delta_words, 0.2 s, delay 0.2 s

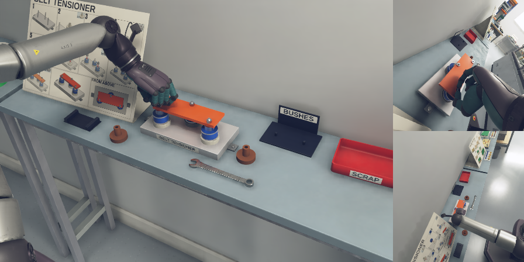R -135 680 925, 0 100 1, 94 1 -35, 2, tips 17 34 106, 20 57 108, 6 45 63, -10 43 56, -22 42 51. Base. Camera 1641, -4 64 77, 100 6 0

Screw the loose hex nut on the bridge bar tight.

R left 2 down 2 away 1 tipnear 1 cw 18 close 2t502510495i501491494m500499500r500500500l500500500 B500500500
